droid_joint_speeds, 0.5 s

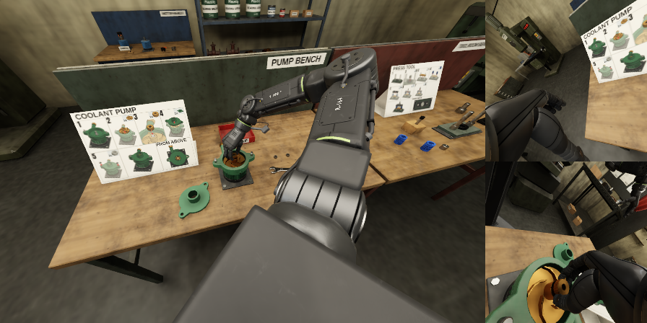R joints -10 106 -20 99 -32 52 74, 388 -426 130, 12 -2 -99, 17 99 0, 19, tips 12 20 105, 21 52 106, 6 52 105, -8 34 53, -17 33 48. L joints 104 37 -91 105 68 -81 69, 558 101 306, 0 0 -100, -100 0 0, 81, tips 13 10 103, 18 -89 104, 3 -90 105, -11 -90 102, -24 -88 86. Torso joints 749. Base. Head -56 48. Camera 97 -68 598, 38 -56 -74, -83 -56 0

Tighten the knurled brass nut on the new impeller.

[-0.05, 0.49, -0.36, 0.62, 0.73, -1.50, 1.10, 0.95, 0.000, 0.002, 0.000, 0.000, 0.000, 0.000, 0.000, 0.000, 0.000, 0.000, 0.000, -0.007, 0.000, 0.000, -0.006, 0.00, 0.00, 0.00, 0.00, 0.00, 0.00, 0.00, 0.00, 0.000, 0.000, 0.000, 0.000, 0.000, 0.000, 0.000, 0.000, 0.000, 0.000, 0.000, 0.000, 0.000, 0.000, 0.000, 0.000, 0.000, 0.000, 0.000, 0.00, 0.00]
